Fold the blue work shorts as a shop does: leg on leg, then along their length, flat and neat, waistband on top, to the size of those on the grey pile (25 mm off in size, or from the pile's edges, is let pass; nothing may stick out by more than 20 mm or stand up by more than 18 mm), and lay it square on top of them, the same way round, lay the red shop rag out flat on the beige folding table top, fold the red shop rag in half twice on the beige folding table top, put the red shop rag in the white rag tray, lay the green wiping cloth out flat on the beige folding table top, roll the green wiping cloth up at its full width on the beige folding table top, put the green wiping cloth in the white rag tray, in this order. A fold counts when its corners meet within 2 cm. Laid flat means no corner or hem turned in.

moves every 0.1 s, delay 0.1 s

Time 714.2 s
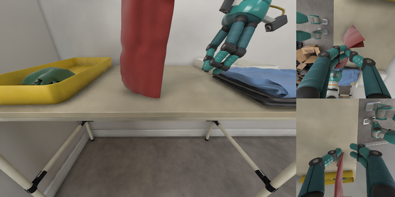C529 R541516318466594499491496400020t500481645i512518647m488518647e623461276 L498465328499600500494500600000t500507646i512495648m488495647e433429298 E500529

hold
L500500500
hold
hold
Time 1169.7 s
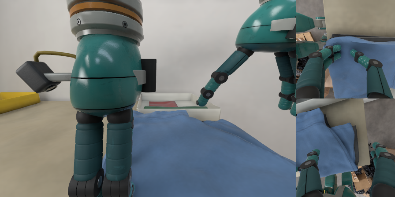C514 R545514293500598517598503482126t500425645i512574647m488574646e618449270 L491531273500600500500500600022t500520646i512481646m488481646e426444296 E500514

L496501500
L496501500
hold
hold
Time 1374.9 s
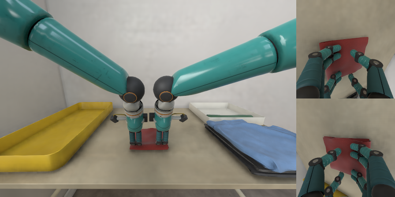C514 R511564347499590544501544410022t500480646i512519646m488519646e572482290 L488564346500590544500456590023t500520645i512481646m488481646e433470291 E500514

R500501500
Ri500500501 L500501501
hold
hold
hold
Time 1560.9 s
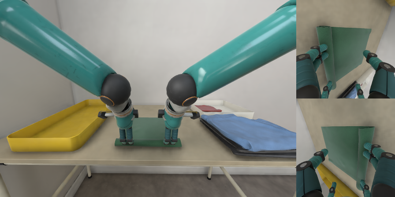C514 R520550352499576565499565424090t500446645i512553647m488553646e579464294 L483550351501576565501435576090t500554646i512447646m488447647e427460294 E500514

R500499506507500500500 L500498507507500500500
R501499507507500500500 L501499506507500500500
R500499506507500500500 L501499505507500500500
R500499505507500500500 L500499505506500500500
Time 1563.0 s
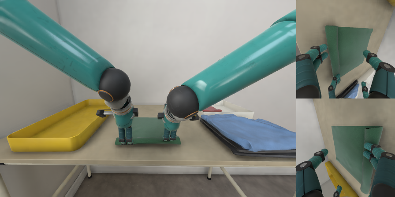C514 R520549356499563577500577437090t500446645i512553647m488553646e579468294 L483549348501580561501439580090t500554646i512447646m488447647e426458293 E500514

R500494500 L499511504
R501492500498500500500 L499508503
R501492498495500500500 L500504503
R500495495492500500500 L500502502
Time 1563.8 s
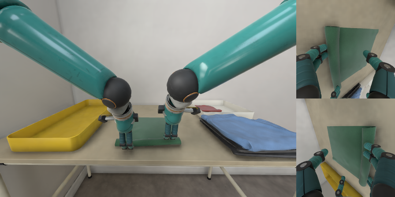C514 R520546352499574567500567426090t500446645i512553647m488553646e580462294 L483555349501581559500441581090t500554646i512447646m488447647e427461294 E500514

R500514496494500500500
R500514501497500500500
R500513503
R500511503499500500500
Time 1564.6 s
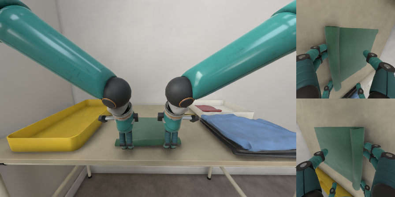C514 R520555350499581558500558419090t500446645i512553647m488553646e578466294 L483555349501581559500441581090t500554646i512447646m488447647e427461294 E500514

hold
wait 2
R500499500
hold
R500499500
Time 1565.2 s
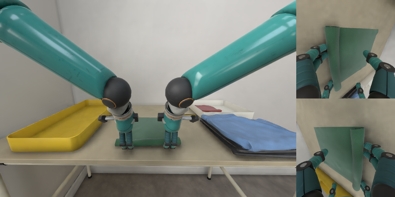C514 R520555351499581558500558419090t500446645i512553647m488553646e578466294 L483555349501581559500441581090t500554646i512447646m488447647e427461294 E500514

hold
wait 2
R500499501 L500499502
R500498502 L500498503
R500497503 L501496504
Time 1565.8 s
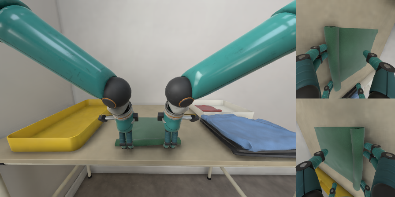C514 R520554351499581558500558419090t500446645i512553647m488553646e578465294 L483554350501581559500441581090t500554646i512447646m488447647e427461294 E500514

R500497503 L501496505
R500497504 L500497506
R500497504 L500497505
R499497504 L500497506
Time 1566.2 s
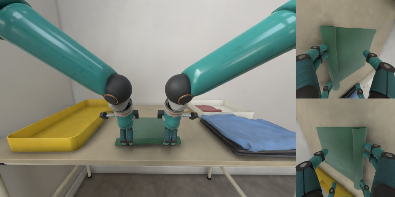C514 R520553353499581559500559419090t500446645i512553647m488553646e578465294 L483553352501581559500441581090t500554646i512447646m488447647e427461294 E500514

R500497505 L499496506
R500497505501500500500e497496500 L500497506
R500497505502500500500 L500497507502500500500
R500497506503500500500 L500497506503500500500
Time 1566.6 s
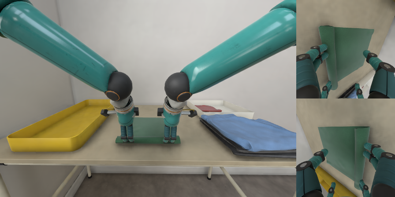C514 R520552355499580559500559420090t500446645i512553647m488553646e577464294 L483551355501581559500441581090t500554646i512447646m488447647e428460294 E500514

R500498506503500500500 L500498506503500500500
R500497505504500500500 L500497506504500500500
R500497505505500500500 L500497506505500500500
R501498504506500500500 L500498506505500500500
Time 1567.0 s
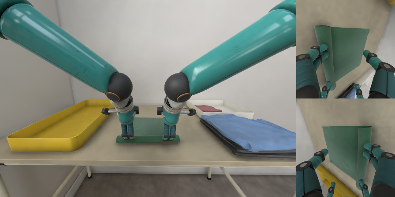C514 R520550357499577564500564423090t500446645i512553647m488553646e577464294 L483550358501577563500437577090t500554646i512447646m488447647e428461294 E500514

R500498504506500500500 L500498506506500500500
R500498505506500500500 L500498506506500500500e502502501
R500499505506500500500 L501498506506500500500
R500499505507500500500 L501498506507500500500
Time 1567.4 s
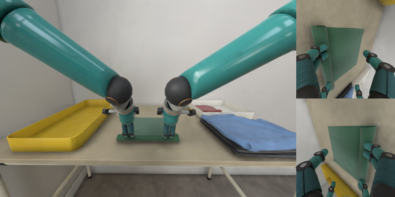C514 R520549359499571570500570429090t500446645i512553647m488553646e577465294 L483549361501572570500430572090t500554646i512447646m488447647e428462294 E500514

R500498506507500500500 L501499505507500500500
R500499505506500500500 L500499505506500500500
R500500504504500500500 L499499504505500500500
R500500502502500500500
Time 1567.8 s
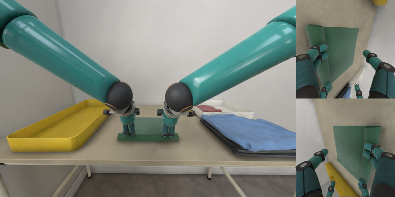C514 R520548362499564577499577436090t500446645i512553647m488553646e577468294 L483548363501565576501424565090t500554646i512447646m488447647e429464294 E500514

hold
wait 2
L500499501
L500497502
L500492502498500500500
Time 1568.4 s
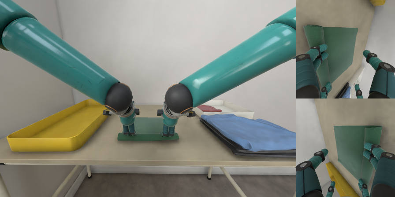C514 R520548362499563577500577437090t500446645i512553647m488553646e577469294 L483548363501564577501423564090t500554646i512447646m488447647e429465294 E500514

L500489500496500500500
L500491493492500500500
L500497487489500500500
L499503485489500500500
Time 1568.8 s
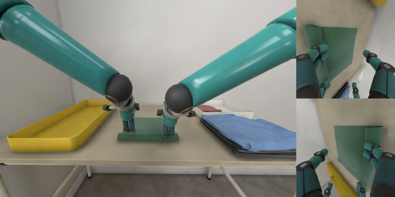C514 R520548362499563577500577437090t500446645i512553647m488553646e577468294 L483544362501569573501427569090t500554646i512447646m488447647e428460294 E500514

L499508485490500500500
L500511489491500500500
R499500500 L501512495494500500500
R499499501 L500513498496500501500
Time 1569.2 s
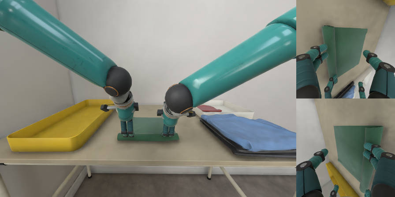C514 R520548362499563577500577437090t500446645i512553647m488553646e577469295 L483547356501579562500438579090t500554646i512447646m488447647e428457293 E500514

R500497501 L500513500
R500494500 L500511502499500500500
R501493500498500500500 L500509502
R501493499496500500500 L500506502
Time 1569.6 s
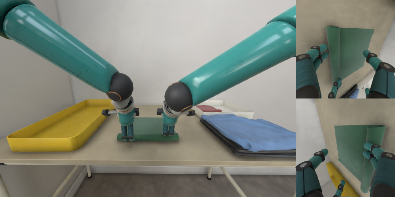C514 R520547362499563577499577437090t500446645i512553647m488553646e577468294 L483553356501581558501442581090t500554646i512447646m488447647e429461294 E500514

R500495497494500500500 L500504502
R500497492491500500500
R500501488488500500500
R500507487488500500500
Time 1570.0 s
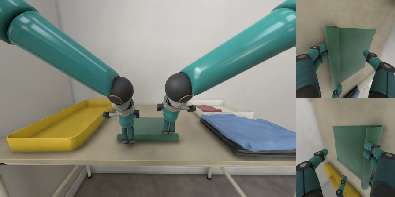C514 R520545360499570571500571430090t500446645i512553647m488553646e578463294 L483555357501581558501442581090t500554646i512447646m488447647e430462294 E500514

R500512490490500500500
R500514495493500500500
R500514500 L500500501
R500512502498500500500
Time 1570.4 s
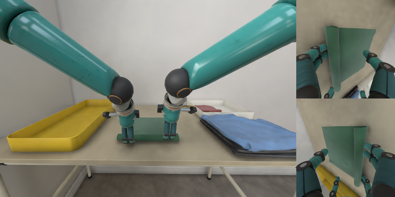C514 R520550356499580560500560420090t500446645i512553647m488553646e577463294 L483555357501581558501442581090t500554646i512447646m488447647e430462294 E500514

R500510503
R500507504
R500503505 L500499501
R500498506 L500497504
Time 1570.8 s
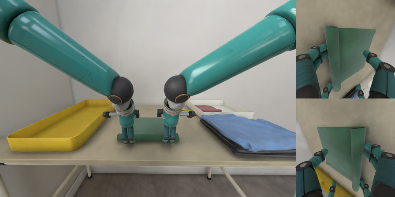C514 R520554357499581558500558419090t500446645i512553647m488553646e576466295 L483555357501581558501442581090t500554646i512447646m488447647e430462294 E500514

R500495506 L501494507
R499494506 L501494508
R499496506 L501496507
R500497506 L500497507
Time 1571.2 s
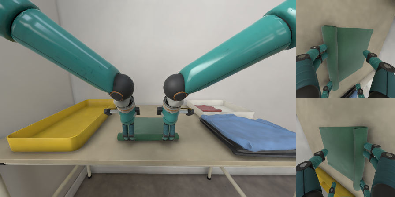C514 R520553360499581559500559419090t500446645i512553647m488553646e575465295 L483553360501581558501442581090t500554646i512447646m488447647e430461294 E500514

R500496507e496496501 L500497507
R500496506502500500500 L500496507501500500500e504497500
R500497505503500500500 L501497507503500500500
R501497505504500500500 L501497507504500500500
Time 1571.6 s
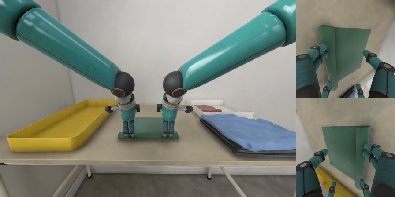C514 R520551363499580559500559420090t500446645i512553647m488553646e574464295 L483551363501581559501441581090t500554646i512447646m488447647e432461294 E500514

R501498506504500500500 L500498506504500500500
R501498506505500500500 L499496507505500500500
R500498506506500500500 L500497507506500499500
R500498505507500500500 L500498507507500500500
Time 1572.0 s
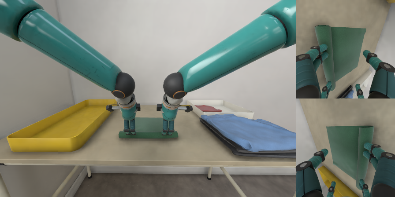C514 R520550365499576565500565424090t500446645i512553647m488553646e574465295 L483550366501577564501436577090t500554646i512447646m488447647e432462294 E500514

R500498506508500500500 L499498507508500500500
R501499506508500500500 L499498507508500500500
R500499506507500500500 L500498507508500500500
R499499505507500500500 L501499506507500500500
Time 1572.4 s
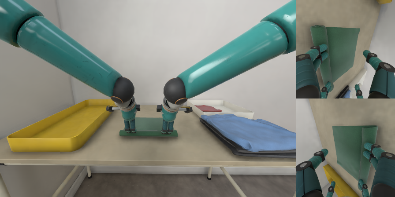C514 R520549368499569573499573431090t500446645i512553647m488553646e575468295 L483549369501569572501428569090t500554646i512447646m488447647e431464294 E500514

R499500503505500500500 L501499505505500499500
R500500502503500500500
Rm500500501 L500500501501500500500
R500500500
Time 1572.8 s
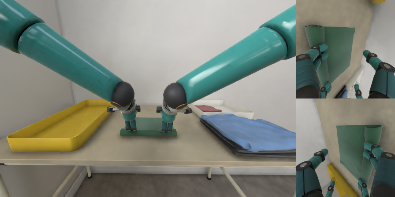C514 R520548370499563578499578437089t500446645i512553647m488553646e575470295 L483548371501564577500423564090t500554646i512447646m488447647e431466295 E500514

hold
hold
L500498500
L500496501
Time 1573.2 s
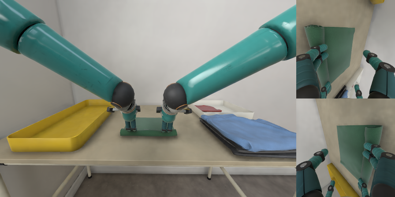C514 R520548370499563578500578437089t500446645i512553647m488552647e575470295 L483548371501563577501423563090t500554646i512447646m488447647e431466295 E500514

Rm500501500 L500492501498500500500
L500489500495499500500
L499491494491500500500
L499498487488500500500
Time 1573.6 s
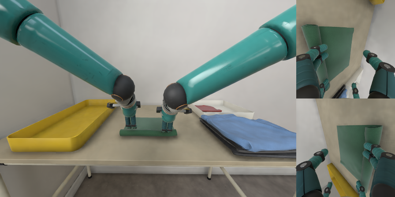C514 R520548370499563578499578437089t500446645i512553647m488553647e575470295 L483545371501567574500426567090t500554646i512447646m488447647e431463294 E500514

L500504484488500500500
Rm500501499 L501509485490500501500
L500512491492500501500
L500514497495500500500e505503501
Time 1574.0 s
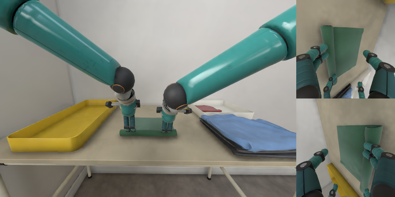C514 R520548370499563578499578437089t500446645i512553647m488553647e575470295 L483547364501578562501438578090t500554646i512447646m488447647e431459294 E500514

R500498501 L500514499497500500500
R500496501 L500513501498500500500
R500493501499500500500 L499510503
R499492500497500500500 L500508504
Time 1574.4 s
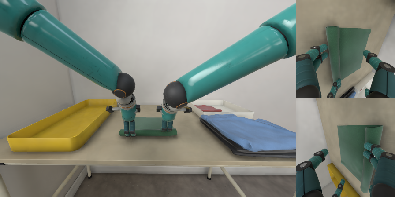C514 R520547370499563578499578437090t500446645i512553647m488553646e575469295 L483553364501581558501442581090t500554646i512447646m488447647e433461295 E500514

R500493498495500500500 L501506503
R500496496492500500500 L500504502
R499499491490500500500
R499503487488500500500
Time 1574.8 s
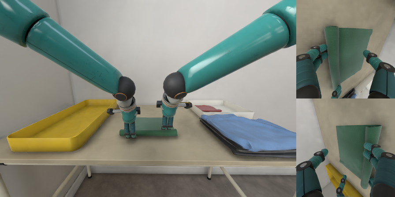C514 R520545369499570571499571430090t500446645i512553647m488553646e575465295 L483555366501581558501442581090t500554646i512447646m488447647e434464295 E500514

R500508488489500500500
R500512492491500500500
R500514496494500500500
R501513500
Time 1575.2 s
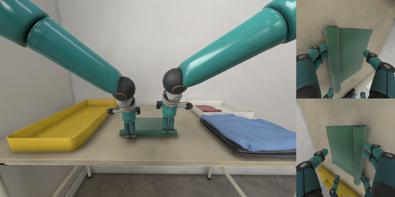C514 R520549364499580560500560420090t500446645i512553647m488553646e575463295 L483555366501581558501442581090t500554646i512447646m488447647e434464295 E500514

R501512502499500500500
R500510502
R500506504e495502501 L500499501
R500503505 L500498502
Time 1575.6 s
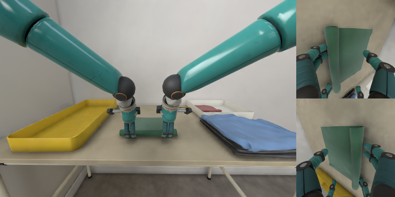C514 R520554364499581559500559419090t500446645i512553647m488553646e573467295 L483555366501581558501442581090t500554646i512447646m488447647e434464295 E500514

R500498506 L500496505
R500496506 L500495507
R500494507 L501495507
R500496507 L500495507
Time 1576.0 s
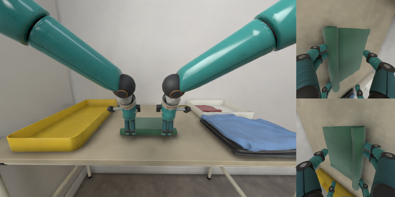C514 R520553367499581559500559419090t500446645i512553647m488553646e572466295 L483553368501581558501442581090t500554646i512447646m488447647e434463295 E500514

R500497507 L500496507
R500497507 L500497507
R500496506501500500500 L500497507502500500500
R501496506503500500500 L500496507503500500500
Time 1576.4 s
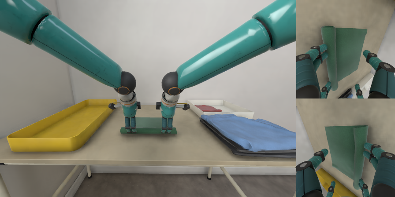C514 R520551370499581559500559419090t500446645i512553647m488553646e571466296 L483551371501581559501441581090t500554646i512447646m488447647e435463295 E500514

R501496506504500500500 L501496506503500500500
R500497506504500500500 L501496506504500500500
R500497506505500500500 L500497507506500500500
R500498506507500500500 L500498507507500500500
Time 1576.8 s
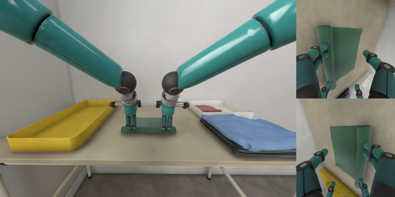C514 R520549373499577564500564423090t500446645i512553647m488553646e571466296 L483549374501577563501437577090t500554646i512447646m488447647e436463295 E500514

R501498506507500500500 L500499507507500500500
R500498507507500500500 L500498507507500500500
R500498507508500500500 L500498508508500500500
R500499506508500500500 L501498507508500499500
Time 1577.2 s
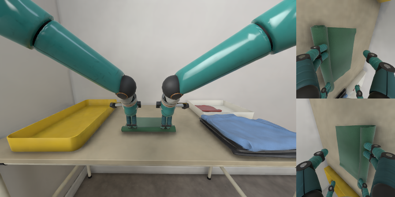C514 R520548376499570572500572430090t500446645i512553647m488553646e571468296 L483548378500570571501429570090t500554646i512447646m488447647e436465295 E500514

R500499505506500500500 L500499506506500499500
R500499504505500500500 L499499505505500500500
R500499502
hold
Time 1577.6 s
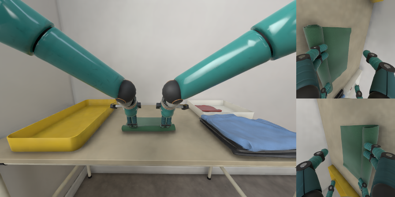C514 R520548378499563577499577437090t500446645i512553647m488553646e571470296 L483548380501564577500423564090t500554646i512447646m488447647e436468295 E500514

hold
L500500500
hold
L500498501
L500496501
L500492501498500500500
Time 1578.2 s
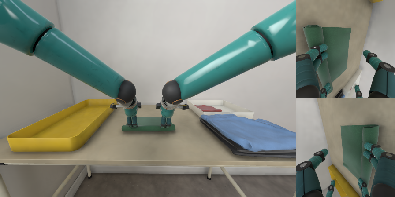C514 R520548378499563577499577437090t500446645i512553647m488553646e571470295 L483547380501563577500423563090t500554646i512447646m488447647e436468295 E500514

L500489499495500500500
L499491493491500500500e502481500
L499498487488500501500
L501504485488500500500
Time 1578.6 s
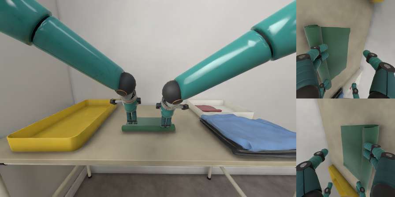C514 R520547378499563578499578437090t500446645i512553647m488553646e571470295 L483544379501569572500428569090t500554646i512447646m488447647e436462295 E500514

L501509486489500500500
L500513491492500500500
L500514497495500500500
R500499501 L500515499
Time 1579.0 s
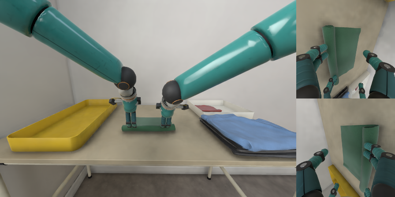C514 R520547378499563577499577437090t500446645i512553647m488553646e571470296 L483547373501579561500439579090t500554646i512447646m488447647e436461295 E500514

R500497501 L500513501499500500500
R500494500499500500500 L500511502
R500492500497500500500 L500508503
R500493499495500500500 L500505503
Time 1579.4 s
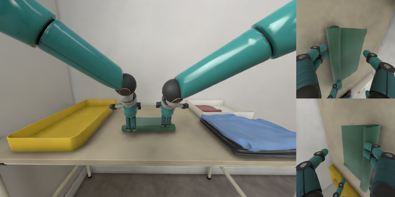C514 R520546378499564577499577436090t500446645i512553647m488553646e571469296 L483553373501581559500441581090t500554646i512447646m488447647e437465295 E500514

R500496496492500500500
R500500492490500500500 L500501501
R501504489488500500500e497490500
R500509490489500500500
